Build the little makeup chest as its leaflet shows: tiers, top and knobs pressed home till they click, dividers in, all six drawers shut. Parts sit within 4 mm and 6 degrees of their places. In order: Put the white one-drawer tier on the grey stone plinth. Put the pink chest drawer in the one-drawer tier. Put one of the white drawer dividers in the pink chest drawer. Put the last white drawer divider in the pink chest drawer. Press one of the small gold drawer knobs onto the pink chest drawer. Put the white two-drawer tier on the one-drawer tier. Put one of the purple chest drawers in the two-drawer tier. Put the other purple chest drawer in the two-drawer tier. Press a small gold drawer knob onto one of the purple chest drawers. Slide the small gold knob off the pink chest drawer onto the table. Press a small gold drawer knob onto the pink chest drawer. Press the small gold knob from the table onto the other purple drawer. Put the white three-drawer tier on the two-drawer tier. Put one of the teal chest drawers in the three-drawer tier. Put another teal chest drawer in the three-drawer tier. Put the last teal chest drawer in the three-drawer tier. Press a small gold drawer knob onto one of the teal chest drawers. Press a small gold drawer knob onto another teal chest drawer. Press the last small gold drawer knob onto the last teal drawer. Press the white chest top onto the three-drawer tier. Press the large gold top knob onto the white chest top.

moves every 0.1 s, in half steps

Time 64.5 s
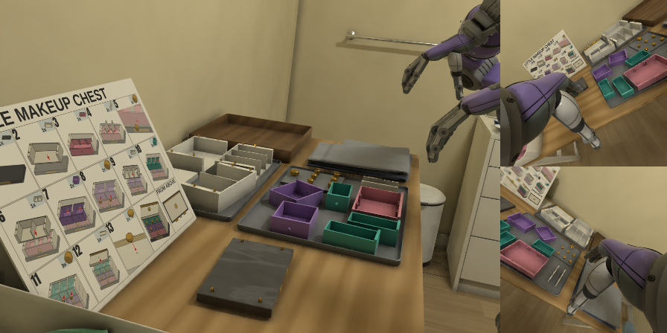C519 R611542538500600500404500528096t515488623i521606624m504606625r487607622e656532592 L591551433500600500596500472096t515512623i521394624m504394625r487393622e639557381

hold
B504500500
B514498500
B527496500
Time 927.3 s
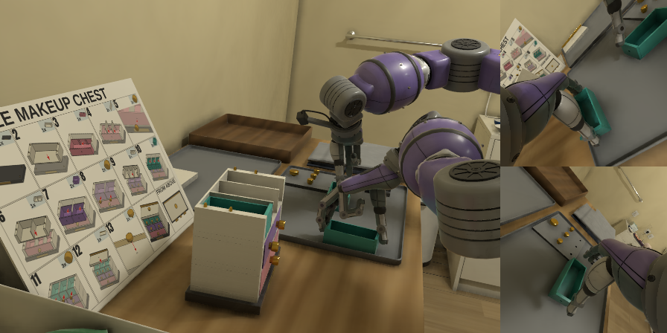C519 R561591513517598494526501596096t515488623i524606624m506606626r490541566e615524515 L558598461495599486593500463095t515509624i524399625m506399625r490459558e572552384

Lr500499498
hold
hold
Lr500499499
hold
hold
hold
hold
hold
hold
hold
hold
hold
Lt502479504m499510501
hold
hold
hold
hold
hold
hold
hold
hold
hold
hold
hold
hold
hold
hold
hold
hold
hold
hold
hold
hold
hold
hold
hold
hold
hold
hold
hold
hold
hold
hold
hold
hold
hold
hold
hold
hold
Lt501480504i500513503
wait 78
L500500500
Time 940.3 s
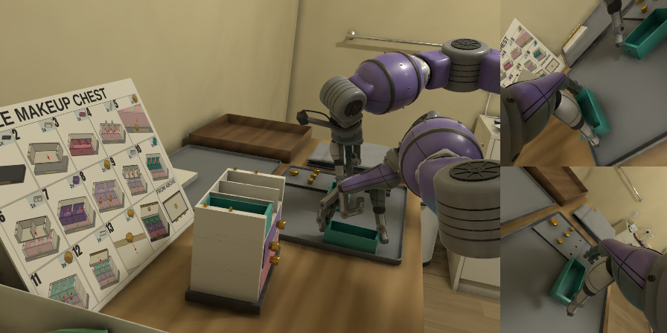C519 R561591513517598494526501596096t515488623i524606624m506606626r490541566e615524515 L558598461495599486593500463095t515509624i524399625m506399626r490457556e572552383

L500496500
L498492501
L498486500i498513502m501510500
L497480493
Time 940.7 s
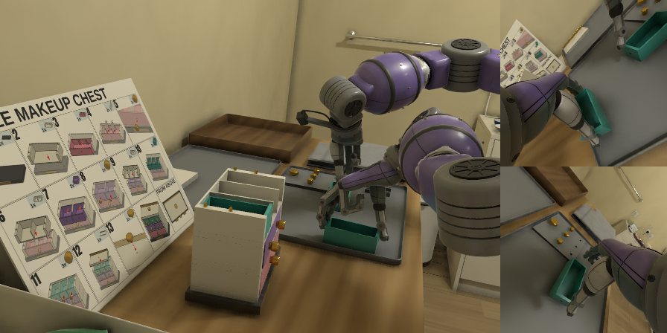C519 R561591513517598494526501596096t515488623i524606624m506606626r490541566e615524515 L557596461495599486593500463095t515509624i523399625m506399626r490457556e572551384

L495474485500498500500
L491468475e491478484
L490464471498496500500
L489462469
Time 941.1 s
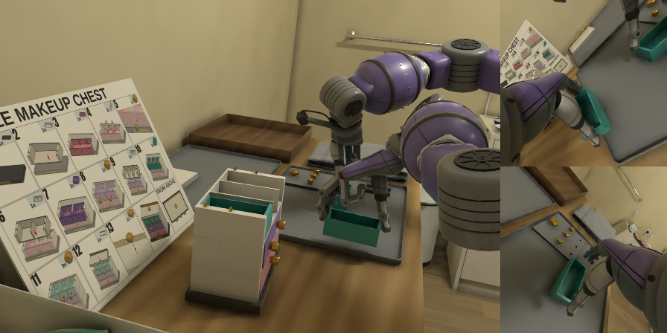C519 R561591513517598494526501596096t515488623i524606624m506606626r490541566e615524515 L556590456495599485594500465095t516509624i523399625m506400626r490457556e570547380

L489460469500496500500
L489462467500496500500
L489462467500496500500
L487460468500496500500
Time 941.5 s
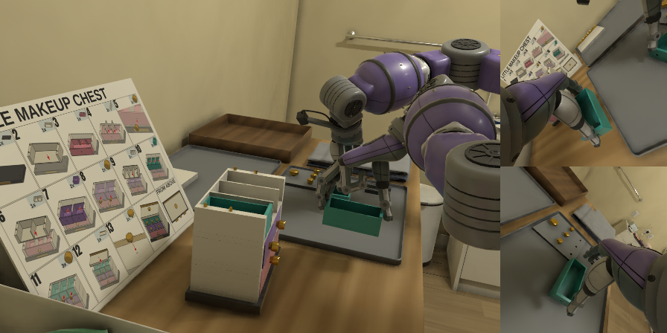C519 R561591513517598494526501596096t515488623i524606624m506606626r490541566e615524515 L553581449495599486595500468095t516509624i523399625m506400626r490457556e569544374

L485460466498494500500
L483460465t499480504i500512503
L483460467500496500500e496474472
L480462471500496500500
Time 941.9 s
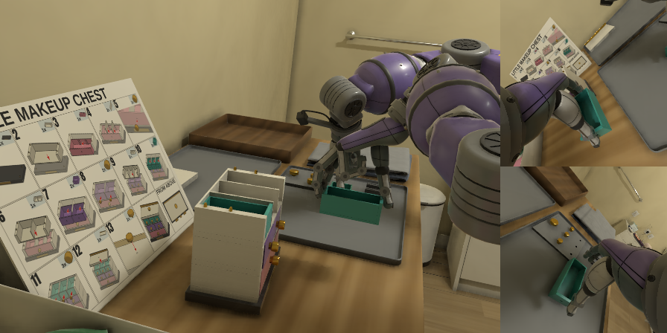C519 R561591513517598494526501596096t515488623i524606624m506606626r490541566e615524516 L550572441495599485596500471096t515510624i524399626m506400626r490457556e568539368

L478462470500496500500
L474466469500496500500
L472470471500496500500
L469472472498496500500
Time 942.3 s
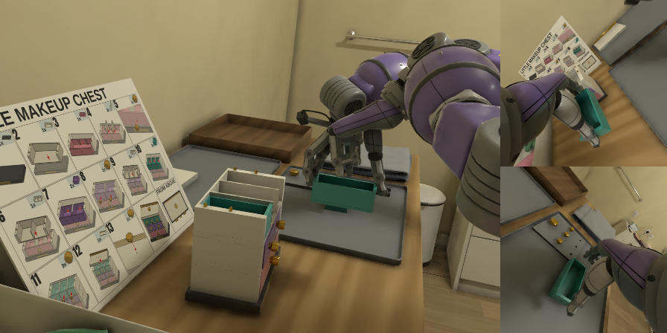C519 R561591513517598494526501596096t515488623i524606624m506606626r490541566e615524516 L544565435496599485597500474096t514510624i524399626m506400626r490457556e568535363

L467470474500496500500
L463470473500496500500t502479504i499513502m499509501
L463474473500496500500
L460478476500496500500
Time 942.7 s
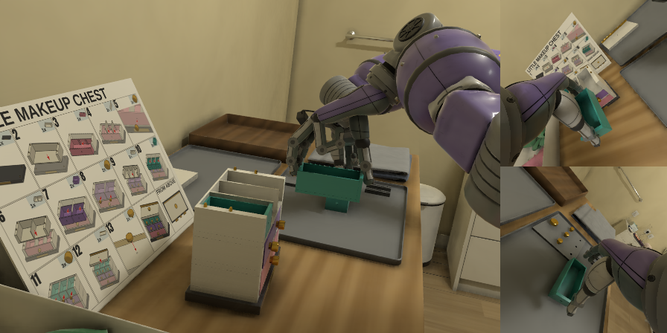C519 R561591513517598494527501596096t515488623i524606624m506606626r490541566e615524516 L536559429497599485597500477095t516509624i524399626m506400626r490457556e568533359

L457484482e503484488
L456490486500498502500
L453494489500498502500
L452500493500498500500
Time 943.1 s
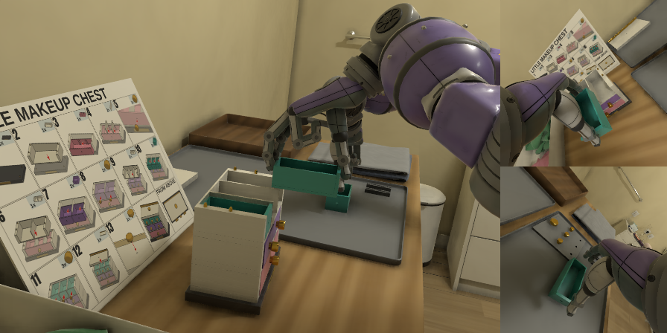C519 R561591513517598494526501596096t515488623i524606624m506606626r490541566e615524515 L526558427497599484598500478094t516509624i524399625m506400626r490457556e568530358

L452500495500498500500
L457504498
L459504499
L467506501
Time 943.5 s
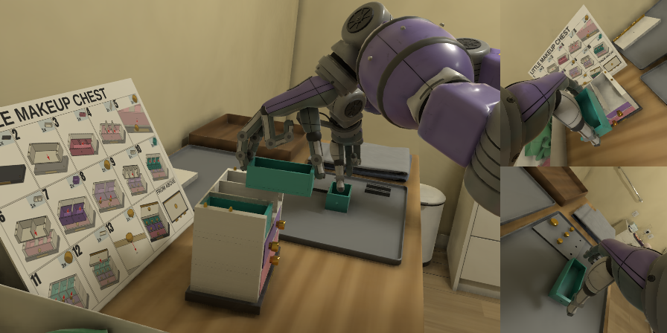C519 R561591513517598494526501596096t515488623i524606624m506606626r490541566e615524515 L517558426497599484598499479094t516509624i524399625m506400626r490457556e568530360

L471506500501498502500t499480503m500509500
L479506501
L485504503
L489504504500500500500
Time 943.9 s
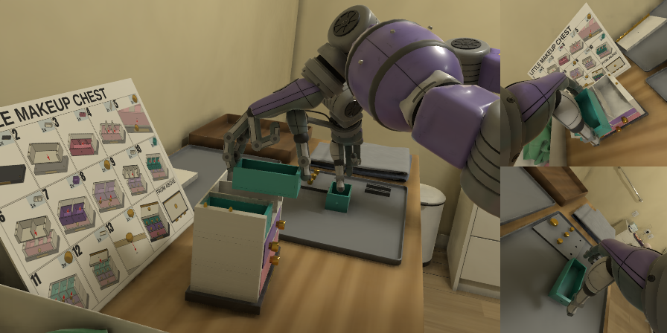C519 R561591513517598494526501596096t515488623i524606624m506606626r490541566e615524515 L513559427497599485598500480094t515509624i524400626m506400626r490457556e568531362

L493504503
hold
hold
hold
hold
hold
hold
hold
hold
Lt501480503
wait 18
Lt502481503m499509500
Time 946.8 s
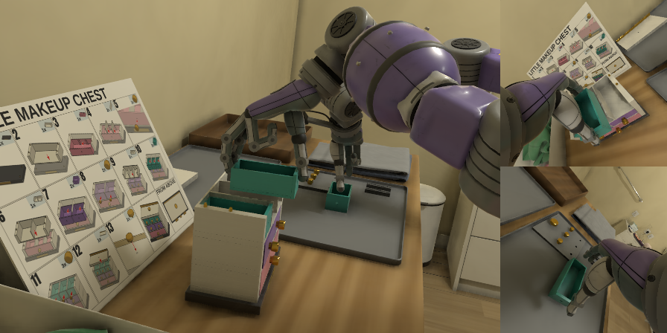C519 R561591513517598494526501596096t515488623i524606624m506606626r490541566e615524515 L512560427497599485598500480094t515508624i524400626m506400626r490457556e568531362

hold
hold
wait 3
Lt499480503i500512502
hold
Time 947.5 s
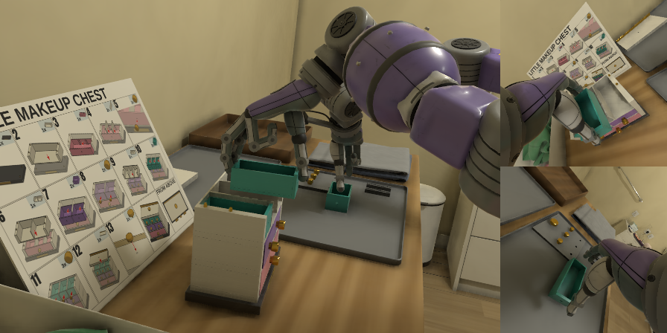C519 R561591513517598494526501596096t515488623i524606624m506606626r490541566e615524515 L512560427497599485598500480094t516508624i524400626m505400626r490457556e568531362

hold
hold
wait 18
Lt499481503m501509500
hold
